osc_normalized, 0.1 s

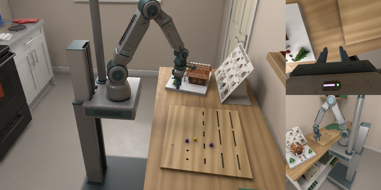R 413 157 131, 0 0 -100, -24 -97 0, 38. Base. Camera 359 -1272 984, -10 83 -55, 99 11 -1

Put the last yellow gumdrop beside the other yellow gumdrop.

[0.035, -0.133, -0.013, 0.000, 0.000, 0.000, 0.31, 0.000, 0.000, 0.000]
